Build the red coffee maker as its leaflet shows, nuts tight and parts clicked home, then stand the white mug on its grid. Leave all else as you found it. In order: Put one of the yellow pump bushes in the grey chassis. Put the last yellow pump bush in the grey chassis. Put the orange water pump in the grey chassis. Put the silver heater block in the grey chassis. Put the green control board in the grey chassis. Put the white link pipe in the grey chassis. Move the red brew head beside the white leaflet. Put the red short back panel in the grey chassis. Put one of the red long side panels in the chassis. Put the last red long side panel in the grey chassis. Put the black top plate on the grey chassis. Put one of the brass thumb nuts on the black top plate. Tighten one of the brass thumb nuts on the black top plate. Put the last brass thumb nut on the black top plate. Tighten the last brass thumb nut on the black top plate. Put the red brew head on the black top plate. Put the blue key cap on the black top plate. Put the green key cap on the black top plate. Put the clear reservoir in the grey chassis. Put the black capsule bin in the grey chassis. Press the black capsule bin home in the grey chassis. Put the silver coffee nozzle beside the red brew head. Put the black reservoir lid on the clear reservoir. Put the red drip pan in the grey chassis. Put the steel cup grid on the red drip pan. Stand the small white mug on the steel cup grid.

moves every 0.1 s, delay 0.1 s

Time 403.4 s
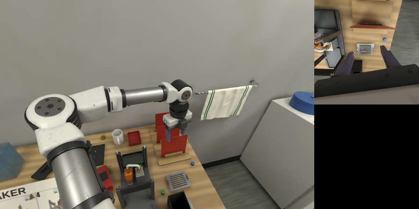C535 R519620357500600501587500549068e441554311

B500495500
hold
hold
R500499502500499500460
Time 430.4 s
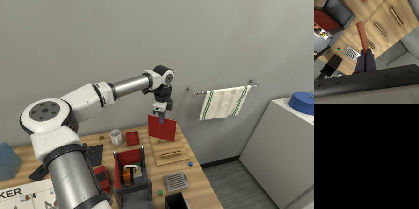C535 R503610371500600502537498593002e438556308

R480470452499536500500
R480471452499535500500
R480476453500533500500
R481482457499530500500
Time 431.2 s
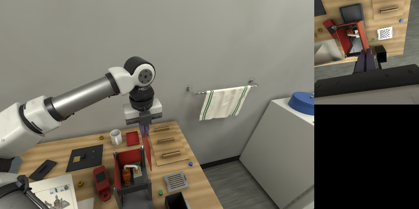C535 R487595334501600502597499526002e416561281

R499511499500501500500
Re499499497
hold
hold
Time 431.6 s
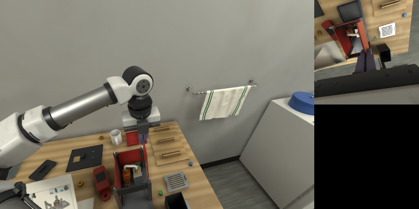C535 R487599333501600501597499524002e416562280

R501501499
R501502499500499500500
R501503499
R501503500
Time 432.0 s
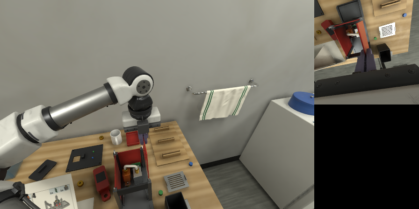C535 R487599333501600501597499524002e416561280

hold
R500501500
hold
hold
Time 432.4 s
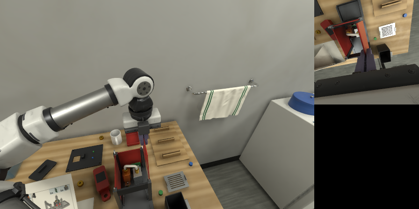C535 R488600333501600501597499524002e416562280

R500501500
R501503500
R501506500
R500507500
hold
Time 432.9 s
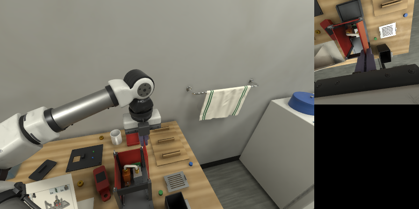C535 R488602333500600501597500525002e416562281

hold
hold
R500509500
R500519500
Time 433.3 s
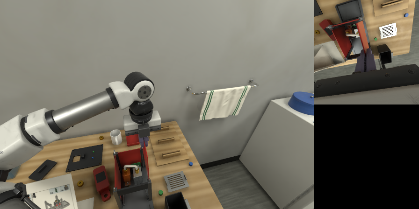C535 R488603333500600501597500525002e416563280

R500523500
R500522499
R501522499
R501522500
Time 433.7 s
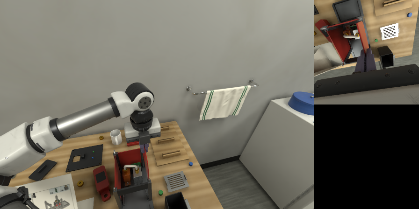C535 R487612333500600501597499525002e414567280

R501522500500500500500
R500522500
R500522500
R500522500
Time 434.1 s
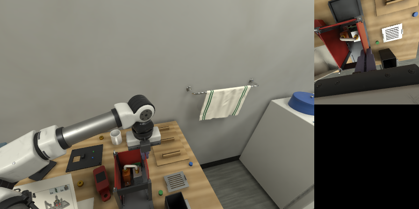C535 R487623333500600502597500525002e413573280

R500522500
R500522500
R501521500
R501520500
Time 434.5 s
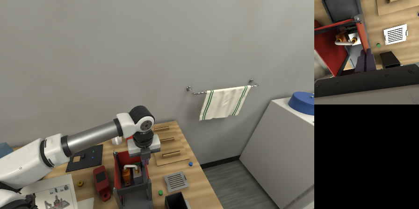C535 R487631333500600501597500525002e413577281

R501514499
R500507499
R500503499
hold
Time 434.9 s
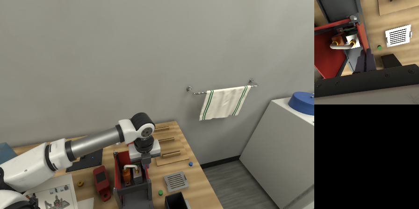C535 R488637333500600501597500525002e413580281

hold
R501503499500500500530
hold
hold
hold
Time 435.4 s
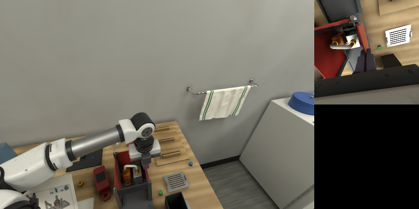C535 R488638333500600501597500525011e413580281

R500502500
hold
hold
hold
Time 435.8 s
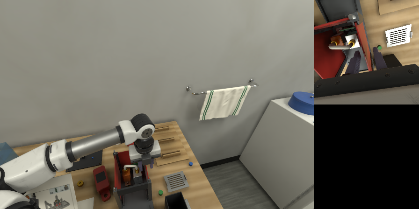C535 R488638333500600501597500525032e413580281

R500493501
R499481500
R499471500
R500467500
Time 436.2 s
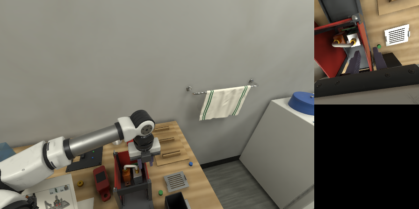C535 R487633333500600502597500525032e413578281

R500474500
R500488500
hold
hold
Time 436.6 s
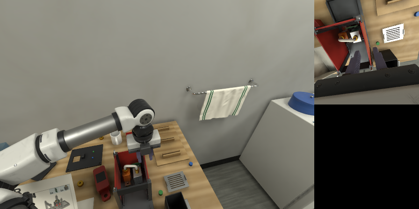C535 R488624333500600502597500525032e413573280

hold
B500503500
B500509500
B500516500
R499500500 B500523500
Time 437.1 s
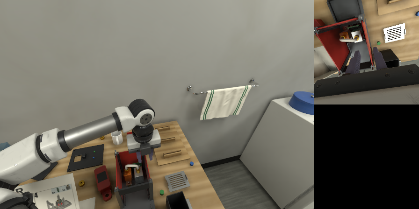C535 R487624333500600501597500525032e414573281

B500529500
B500533500
B500536500
B500539500
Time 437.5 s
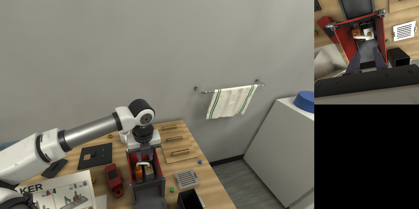C535 R488624333500600501597500525032e413573280

B500540500
B500540500
B500539500
B500537500
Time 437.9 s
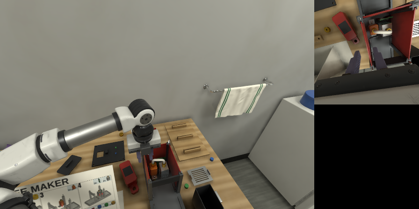C535 R488624333500600501597500525032e416573281

B500534500
B500530500
B500525500
B500519500
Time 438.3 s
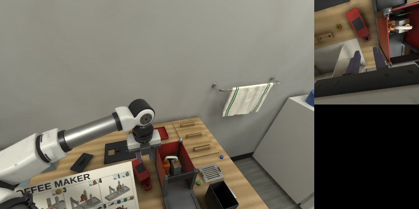C535 R488624333500600501597499525032e414573281

B500512500
B500505500
hold
hold
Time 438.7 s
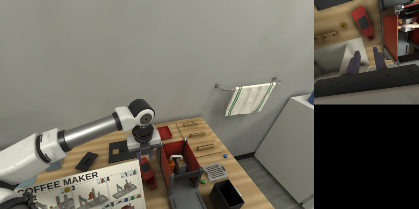C535 R488624333500600501597500525032e413573280

hold
hold
hold
Re501490498
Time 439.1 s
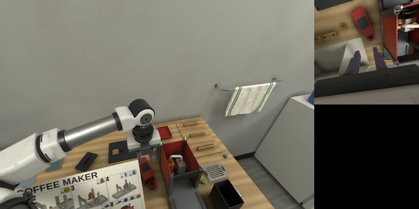C535 R488624333500600501597500525032e413573281

Re502479496
Re503472494
hold
Re501492498
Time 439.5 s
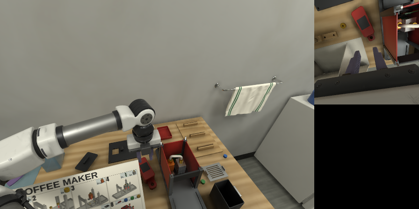C535 R488624333500600501597500524032e414565279

hold
hold
hold
R492496509
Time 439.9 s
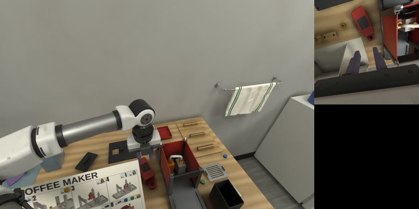C535 R488624333500600501597500524032e415563279

R483495520
R475504530
R470515535
R467523538
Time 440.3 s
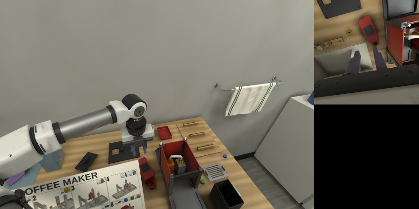C535 R478626344500600501597499524032e414566279

R467525539
R467526538
R467526538
R467527538
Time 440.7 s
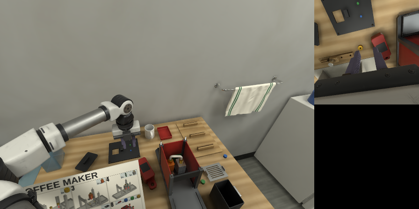C535 R465636359500600501597499525032e414572282

R469527538
R472527534
R476527528500500501500
R483526520
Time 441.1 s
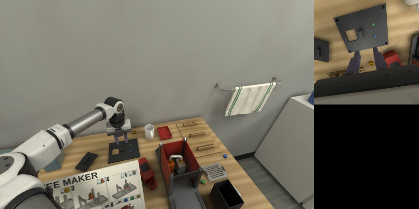C535 R451648375500600500597500525032e418581291

R489524513
R495514506
R499505502
hold
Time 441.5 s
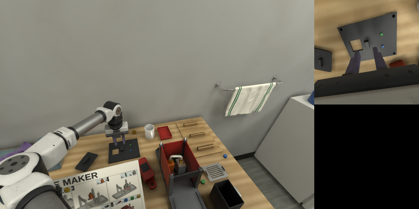C535 R448655378500600500597500525032e419584293

R500500500
hold
hold
Re503476503
Re506464506
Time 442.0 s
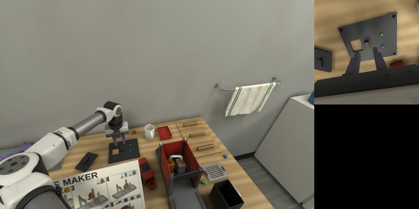C535 R448655378500600500597500525032e419584293

Re507467505
Re505479502
hold
hold
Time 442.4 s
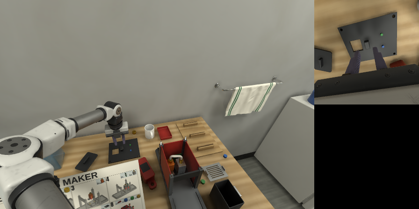C535 R448655378499600501597500524032e422571295

R500500500
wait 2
R501512500
R501523500
R501526500
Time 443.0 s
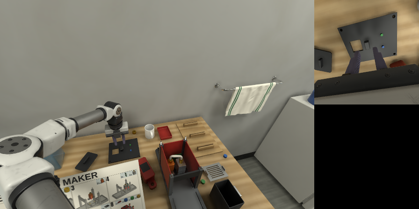C535 R448658378500600500597500524032e422574296

R500522501
R500518500
R501514500
R501508500
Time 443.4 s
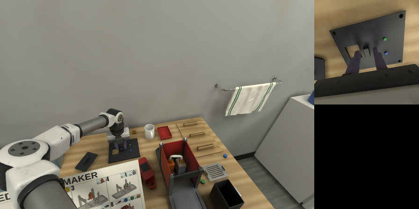C535 R448667378500600500597500524032e423578297

R500503500
hold
hold
R500500500500499500468
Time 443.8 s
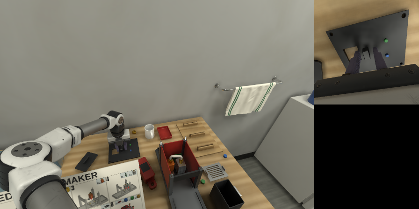C535 R448669378500600500597500524032e423579298

hold
hold
hold
hold
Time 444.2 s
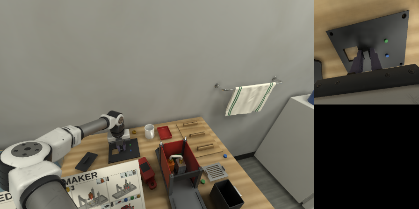C535 R448669378500600500597500525014e423578298

hold
R500498500
R500492500
R500484500
R500477500
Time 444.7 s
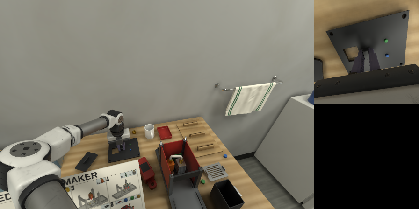C535 R448665378499600500597500525013e422577297

R500474500
R500483500
R500494500
hold
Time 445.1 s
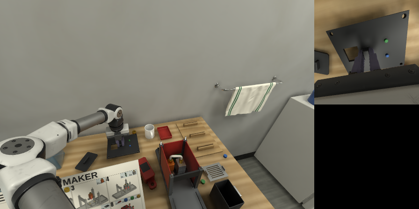C535 R448659378499600500597500525013e422573296

hold
R500482500
R500464500501499500500
R501451500500490500500
R505446498500481500500
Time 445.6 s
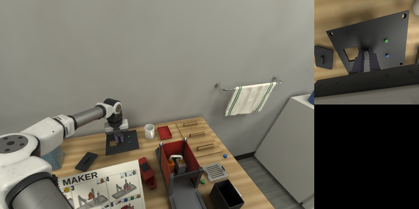C535 R449646378499600501595500531013e422566294

R515446495500475500500
R526450490500473500500e504475493
R537460485500472499500e503485496
R546472482500472499500e501497500
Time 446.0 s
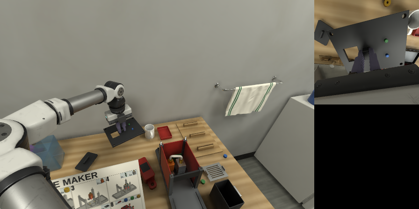C535 R459625374499600502576500565013e424555291

R552483480499472499500e501505505
R554489479499472500500e506499509
R555491479500472500500e508501512
R555491479500472500500e511499514
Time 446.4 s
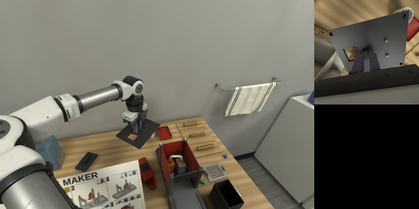C535 R479620367499600501547500588013e425555293

R555493478500472499500e514497516
R554493479500472499500e515501519
R551494480500473499500e518499520
R546496482500476500500e519500520
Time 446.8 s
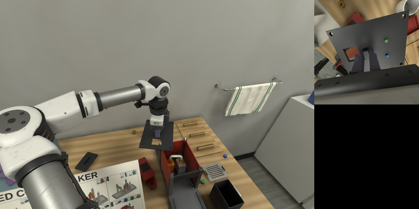C535 R503616358499600501507499600013e431555300

R538499485500480500500e516506519
R530503488500484499500e513506515
R520509492500489499500
R512512495500494500500
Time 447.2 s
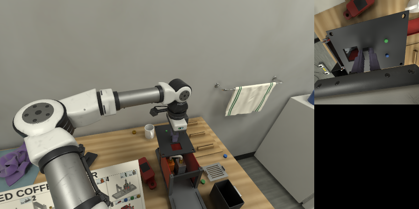C535 R518617351499600501479499598013e438556308

R505508498500497500500
hold
hold
hold
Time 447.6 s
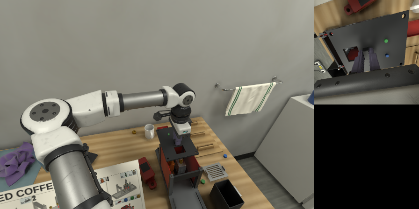C535 R520620351499600501475499597013e440557310

R504500488
R507500477
R507500476
R505500480500501499500
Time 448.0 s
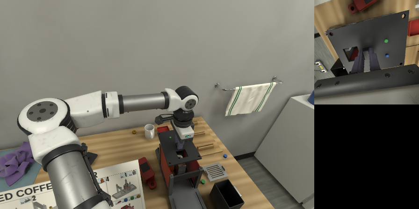C535 R522620345500600501475499597013e439556309

R504502485
R503504489
hold
hold
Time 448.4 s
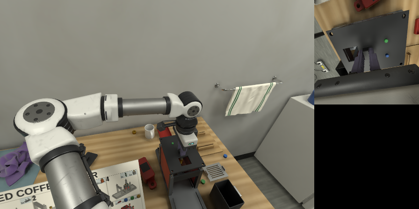C535 R524621339500600501476499597013e438555308

hold
R500501500
R500503499
R500507499
R500509500
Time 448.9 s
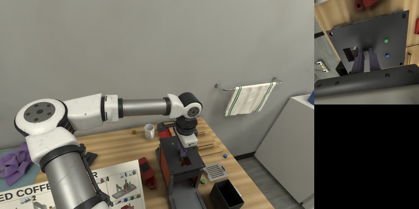C535 R524622339500600501476499597013e438556309

R500506500
hold
hold
hold
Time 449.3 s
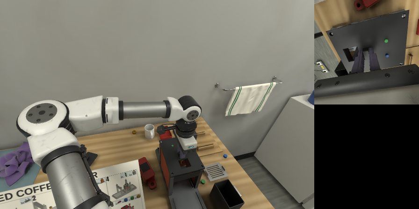C535 R524625339500600501476499597013e438557309

R500504500
R500508500
R500507500
R500504500
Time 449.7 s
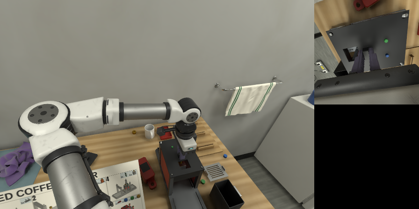C535 R524627339500600501476499597013e438558309

hold
R500501500500500500500
hold
hold
R500502500500500500528
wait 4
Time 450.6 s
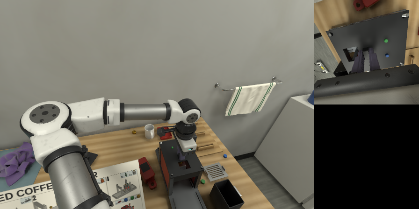C535 R524628339500600501476499597018e439558310

R500500500
hold
hold
R500491500500499500500
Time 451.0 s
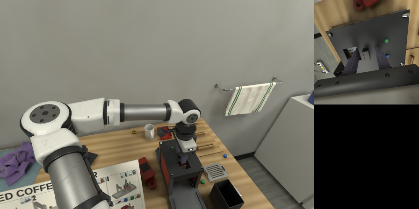C535 R524628339500600501476499597041e439558310

R500475500500498500500
R488473501500493500500
R466489502500484500500
R449506504500477500500
